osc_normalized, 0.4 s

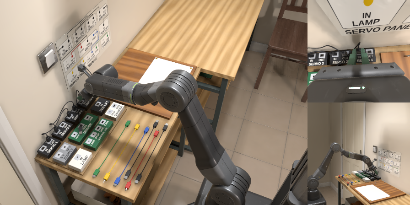R 771 -136 75, 64 0 -77, 1 -100 1, 14. Base. Camera 99 615 1045, 27 -63 -72, -91 -40 1

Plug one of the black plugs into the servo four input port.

[-0.006, 0.001, -0.027, 0.000, 0.000, 0.000, 1.00, 0.000, 0.000, 0.000]
